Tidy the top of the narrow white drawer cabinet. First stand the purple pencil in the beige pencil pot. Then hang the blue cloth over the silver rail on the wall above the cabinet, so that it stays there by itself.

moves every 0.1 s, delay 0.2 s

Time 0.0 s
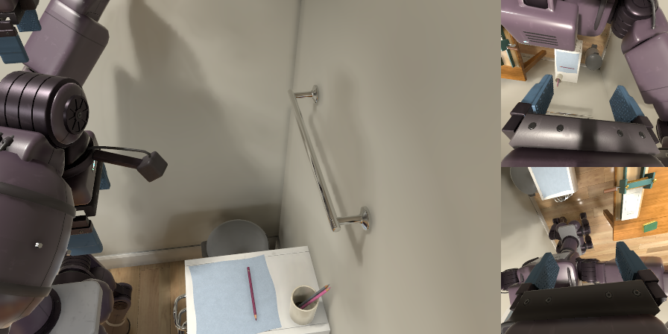C548 R449616330500600500512500401094e427612259 L403600411499600500488500599094e419597485

hold
L502503499500499500500
L505508499500498500496
L511517497500496500500
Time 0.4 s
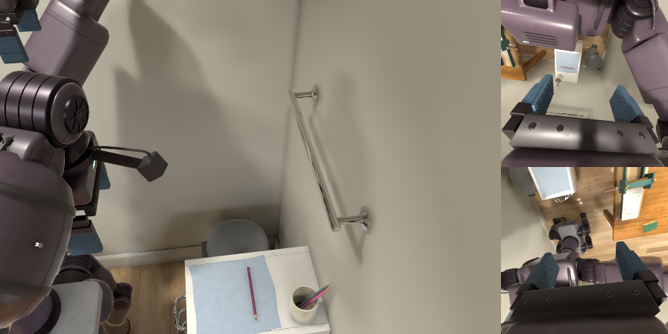C548 R449616330500600500512500401094e427612259 L403601411499600500487500599094e419597485

L517526495500493500493
L522535492500490500500e509512506
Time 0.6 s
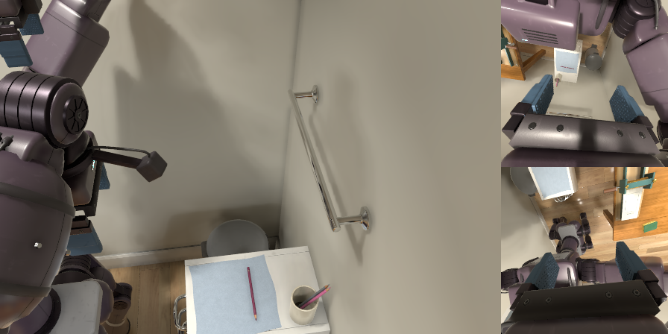C548 R449616330500600500512500401094e427612259 L405603411499600500485500599094e420597486

L526542491500488500489e510514507
L528545491500488500500e511515507
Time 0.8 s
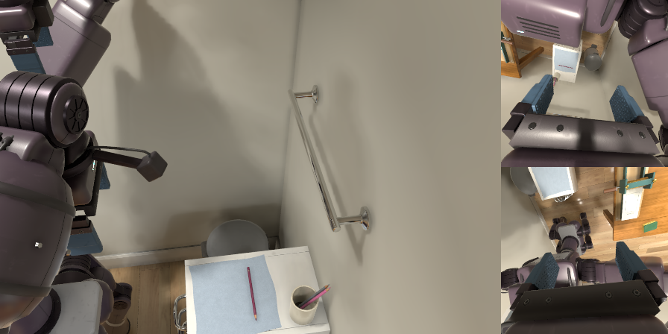C548 R449616330500600500512500401094e427612259 L409609409499600500480500598091e422600487

L529546491500487500497
L529546491500487500500
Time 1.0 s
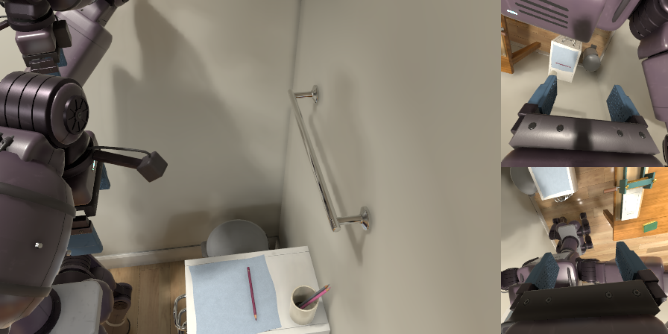C548 R449616330500600500512500401094e427612259 L414619407499600501471499596083e424603488

L529546491499488500496
L529545491499488499500e514516500
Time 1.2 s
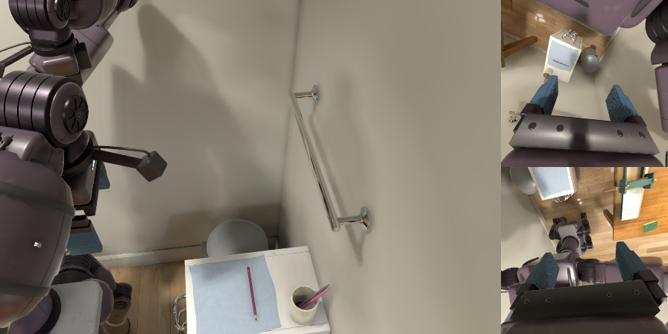C548 R449616330500600500512500401094e427612258 L421629406499600501461499592080e427606489

L528545491500487499496e514515498
L528545490500487499500e515515496
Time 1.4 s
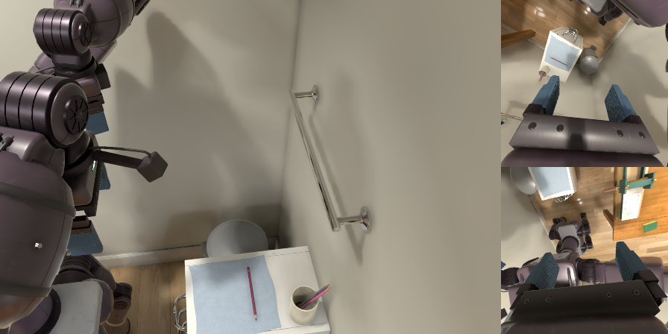C548 R449616330500600500512500401094e427612259 L427639404499600500454499589076e431610489

L529546490500487500497e517518495
L529546491500487500500e517518493
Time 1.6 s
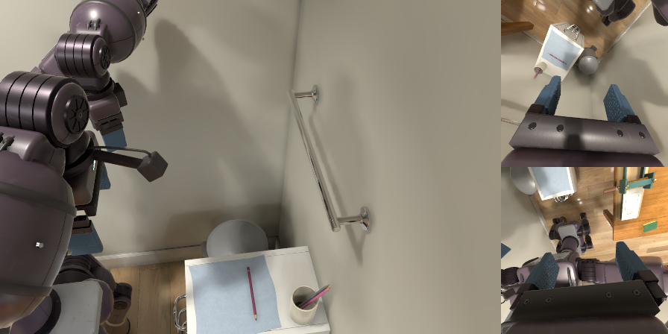C548 R449616330500600500512500401094e427612259 L433649402499600500445499584072e434613488

L529546491500488500496e517519493
L529546491499488499500e517521492
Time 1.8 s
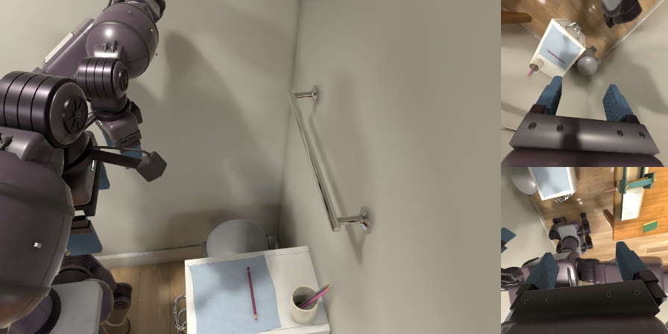C548 R449616330500600500512500401094e427612259 L439659400499600500437499578069e437617487

L529546491499487499497e517522491
L529546491500487499500e517522489
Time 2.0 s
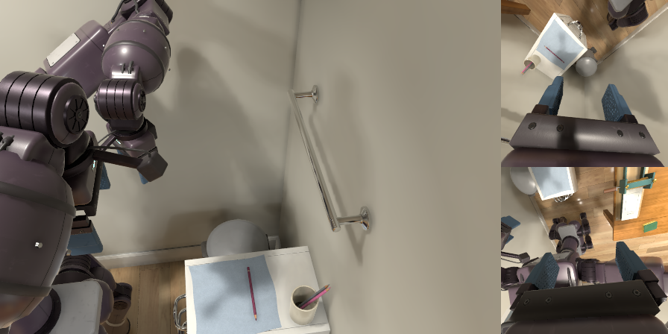C548 R449616330500600500512500401094e427612259 L445669398499600501431499572065e441621485

L530546491500487500496e517523488
L530546491500487500500e516524488
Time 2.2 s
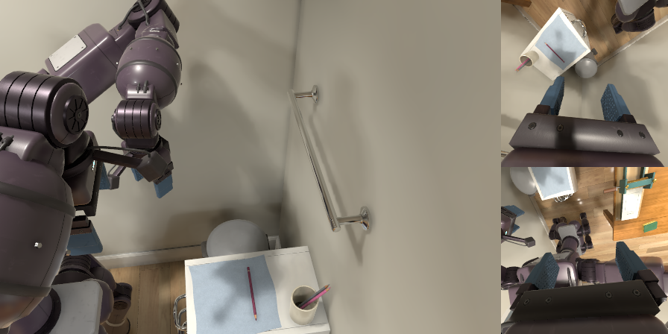C548 R449616330500600500512500401094e427612259 L451679396499600500424499565062e445626484

L529546491500487499496e516525487
L529545491500488499500e515525486
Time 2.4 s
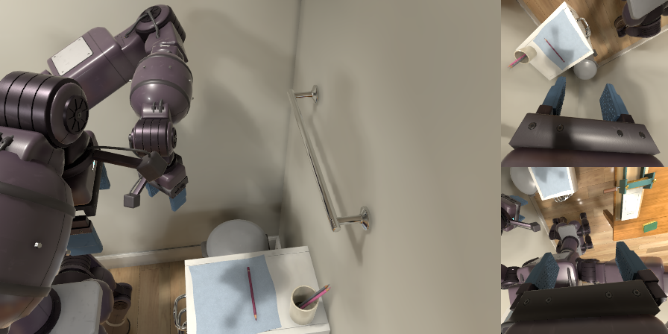C548 R449616330500600500512500401094e427612259 L457689394499600500418499558058e449631481

L529546491500488499497e514526486
L530546491500487499500e513527485
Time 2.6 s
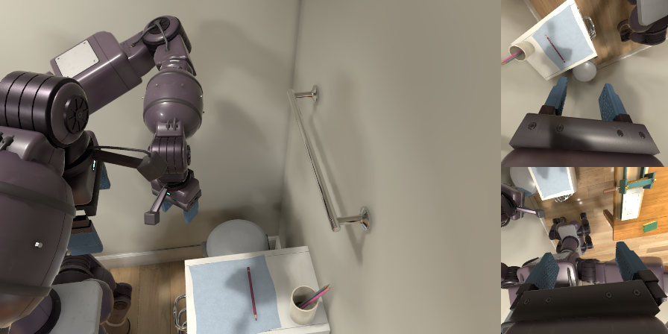C548 R449616330500600500512500401094e427612259 L463699392499600500413499550054e452636478

L530546491499487499496e512528484
L530546491499487500500e511528483
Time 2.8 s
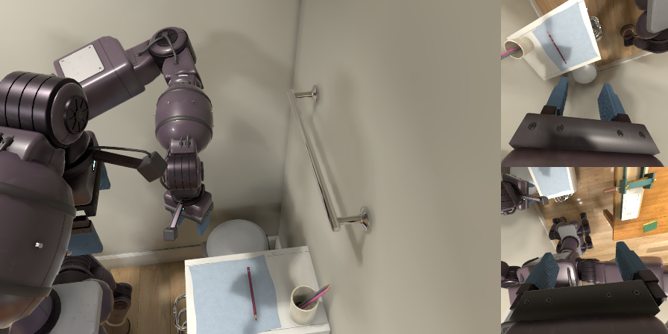C548 R449616330500600500512500401094e427612259 L469709390499600500409499542051e455642475

L529546491500487500497
L529546491500487499500
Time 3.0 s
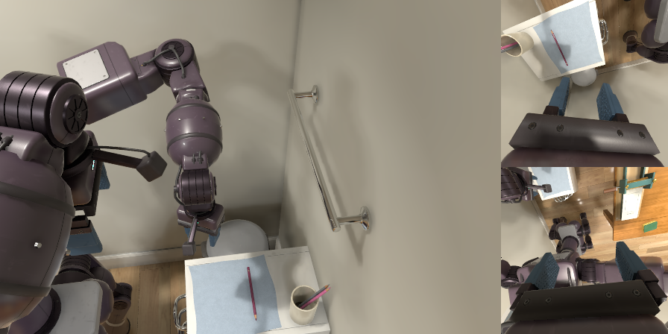C548 R449616330500600500512500401094e427612259 L475719388499600500406499533047e458648472

L530546491500487499496
L530546491500487499500
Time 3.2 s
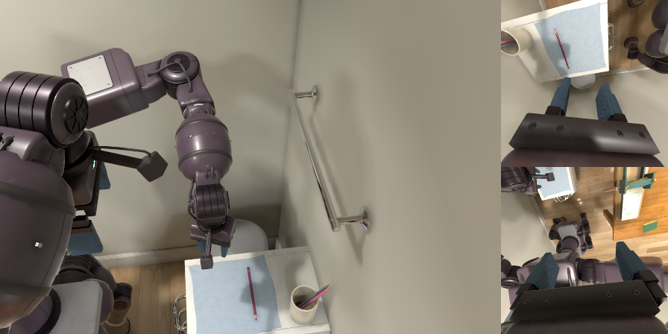C548 R449616330500600500512500401094e427612259 L481729386499600500403499524044e460654468

L530546491500487499497
L529546491500488499500
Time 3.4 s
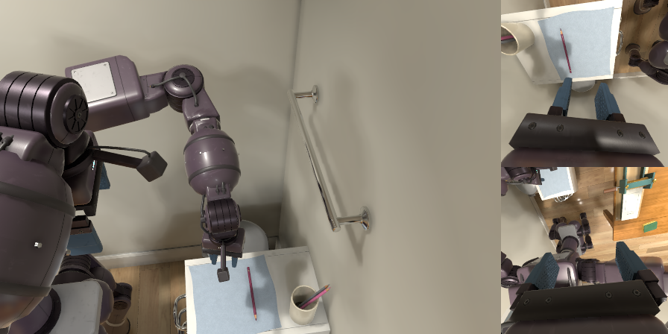C548 R449616330500600500512500401094e427612259 L487739384499600500401499514040e462661464

L529545491500488499497
L526545492500488500500
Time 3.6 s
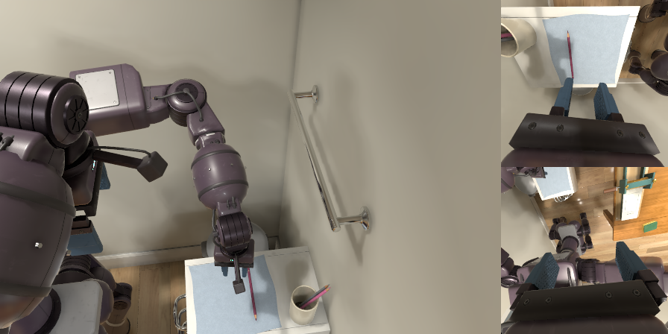C548 R449616330500600500512500401094e427612259 L493749382500600500400500505037e463668459

L522545494500490500500
L516544496499493499500
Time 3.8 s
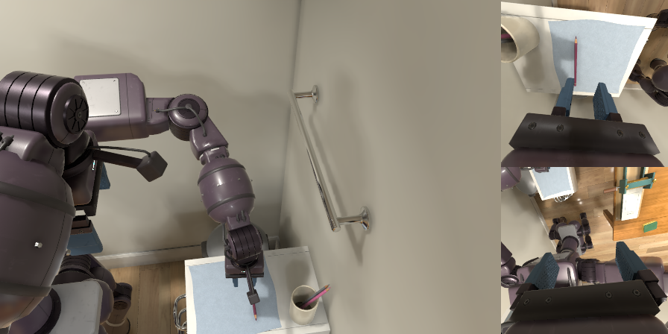C548 R449616330500600500512500401094e427612259 L499758380500600500400500496034e463676453

L510542497
L505538499500498499500
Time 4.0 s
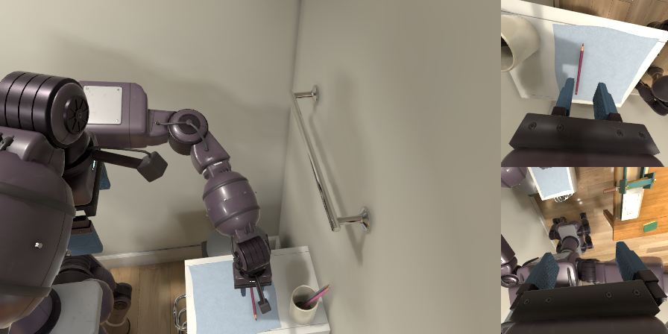C548 R449616330500600500512500401094e427612259 L503768379499600500401499490034e463683448

L502534499
L501526500
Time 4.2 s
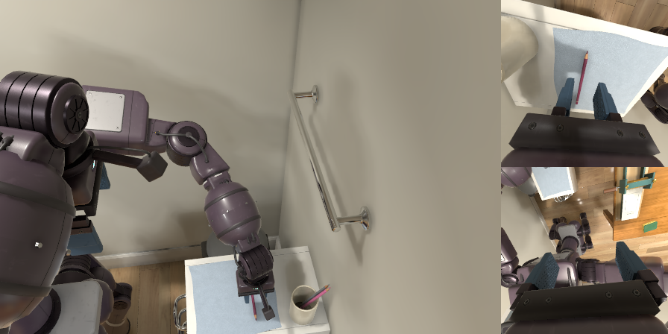C548 R449616330500600500512500401094e427612259 L505777378500600500401500488034e461690444

L500517500
L501508500
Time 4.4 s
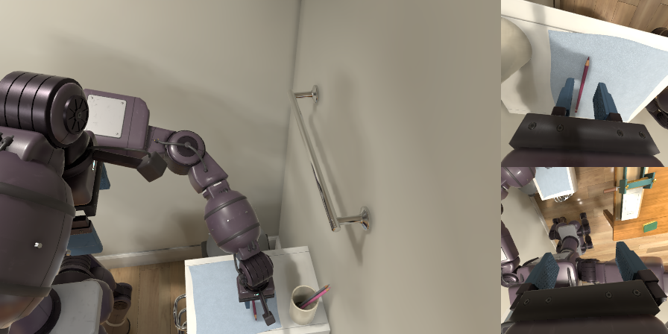C548 R449616330500600500512500401094e427612259 L505784378500600500401500487034e460695441

hold
hold
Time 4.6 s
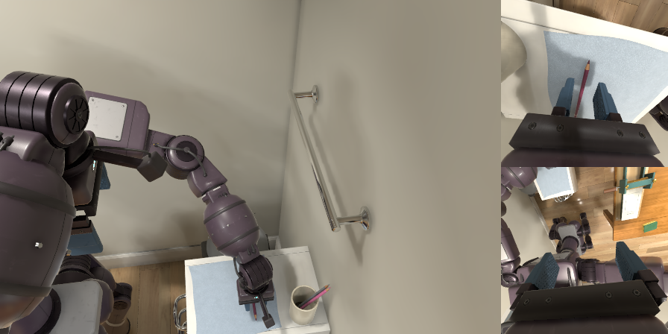C548 R449616330500600500512500401094e427612259 L505787378500600500401500487034e459698439

L500500500500500500494
L500502501
L500503503
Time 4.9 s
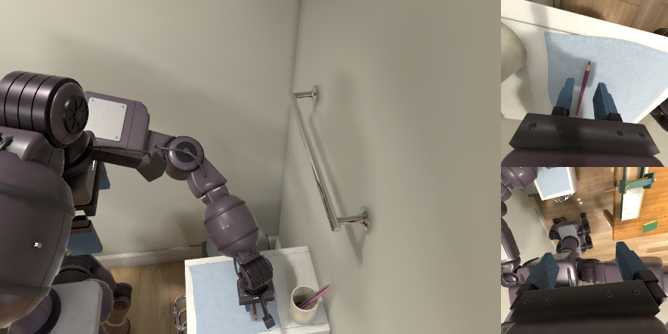C548 R449616330500600500512500401094e427612259 L505787378500600500401500487034e459698439

L500504504500501500488
L500504504
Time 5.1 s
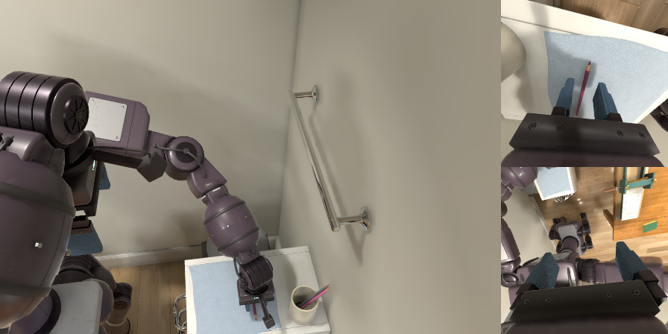C548 R449616330500600500512500401094e427612259 L505788378500600500401500487034e459699439

L499505503
L500505503
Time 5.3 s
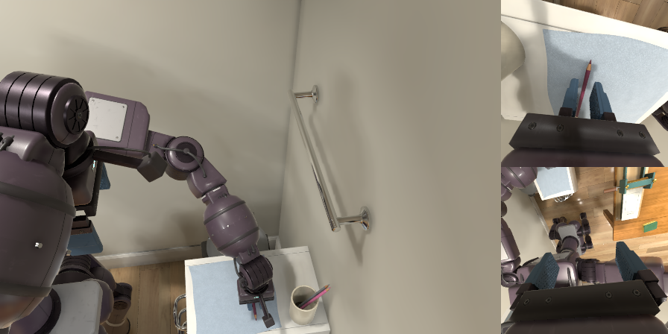C548 R449616330500600500512500401094e427612259 L505789379500600500401500488022e459699439

L500506502
L500506500
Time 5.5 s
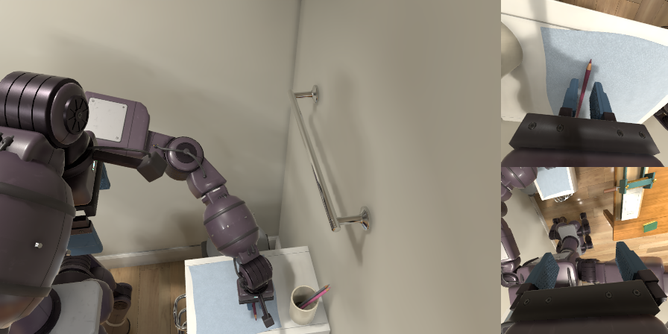C548 R449616330500600500512500401094e427612259 L505790380500600500401500488022e458700440

L500505499
L500505499
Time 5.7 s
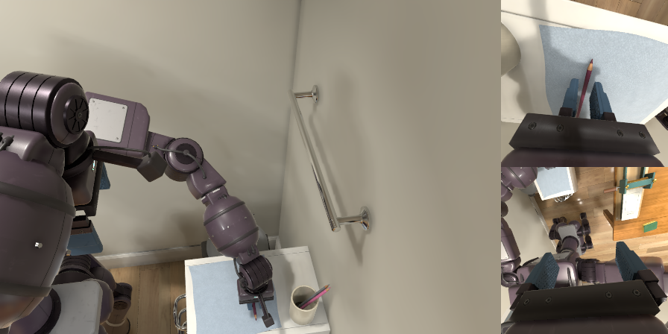C548 R449616330500600500512500401094e427612259 L505791380500600500401500488022e458700440

L500506500
L500506500
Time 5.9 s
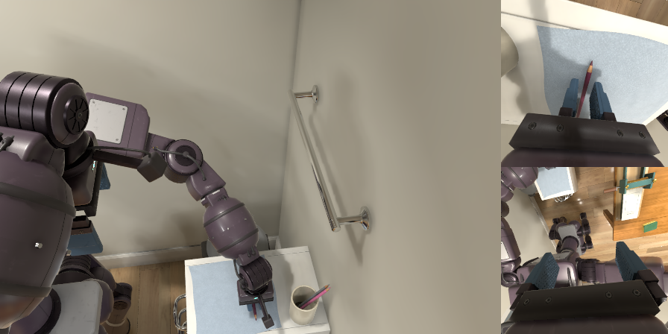C548 R449616330500600500512500401094e427612259 L505792380500600500401500488022e458701439

L500505500
L500505500
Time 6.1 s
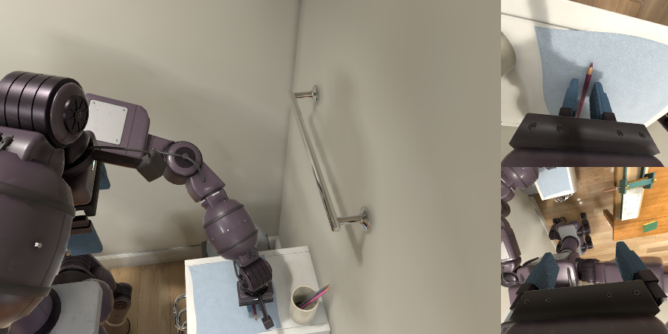C548 R449616330500600500512500401094e427612259 L505793380500600500401500488022e457702438

L500504501
L500504500
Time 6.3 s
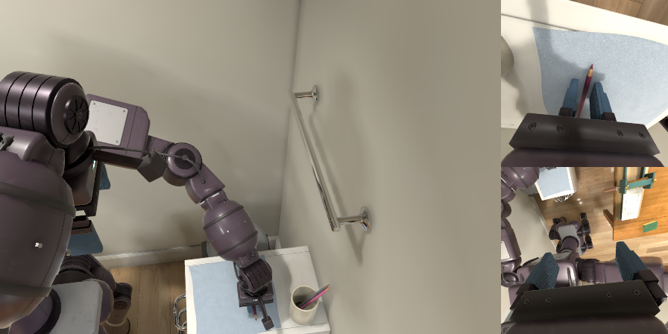C548 R449616330500600500512500401094e427612259 L505794380500600500401500488022e457703438

L500503500
L500500500
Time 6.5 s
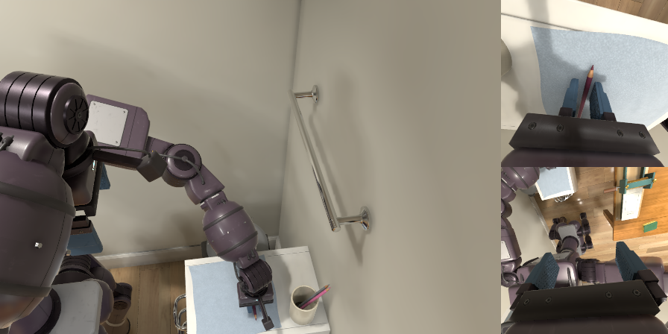C548 R449616330500600500512500401094e427612259 L505795380500600500401500488022e457704437

hold
hold
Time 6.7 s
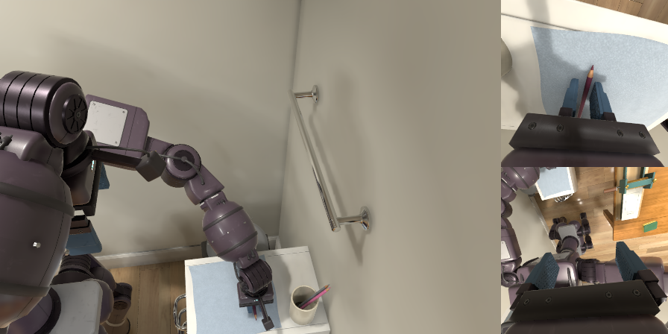C548 R449616330500600500512500401094e427612259 L505795380500600500401500488022e456704437

hold
hold
